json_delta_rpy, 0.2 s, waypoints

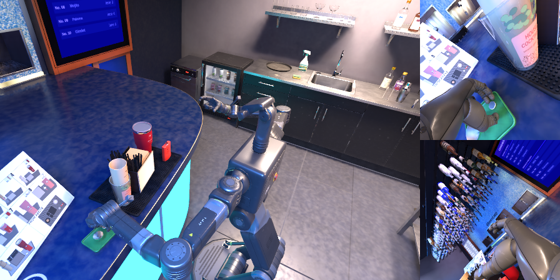R 410 -251 278, 1 98 20, 93 -8 36, 93, tips 15 -7 124, 23 100 125, 7 101 126, -10 40 66, -21 39 60. L 417 523 19, 0 0 -100, -99 10 0, 28, tips 15 -25 124, 23 -69 125, 6 -68 125, -10 -40 66, -21 -39 60. Base. Camera -227 844 948, 39 -71 -59, -85 -52 7

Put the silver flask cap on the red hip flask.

{"right": {"position": {"x": 0.3, "y": 0.2, "z": -0.1}, "rotation": {"roll": -0.1, "pitch": 0.0, "yaw": 0.0}, "thumb": {"thumb_x": 0.1, "thumb_y": 0.1, "thumb_z": 0.0}, "index": {"index_x": -0.2, "index_y": 0.7, "index_z": 0.1}, "middle": {"middle_x": 0.0, "middle_y": 0.2, "middle_z": 0.0}, "ring": {"ring_x": 0.0, "ring_y": 0.0, "ring_z": -0.7}, "little": {"little_x": 0.2, "little_y": -0.1, "little_z": 0.0}}, "left": {"position": {"x": 0.0, "y": -0.4, "z": -2.3}, "rotation": {"roll": 0.0, "pitch": 0.3, "yaw": 0.0}, "grip": 0.25, "thumb": {"thumb_x": 0.0, "thumb_y": -3.0, "thumb_z": 0.0}, "index": {"index_x": 0.0, "index_y": 2.0, "index_z": 0.0}, "middle": {"middle_x": 0.0, "middle_y": 3.1, "middle_z": 0.0}, "ring": {"ring_x": 0.0, "ring_y": 0.0, "ring_z": 0.1}, "little": {"little_x": 0.3, "little_y": 0.0, "little_z": 0.1}}}
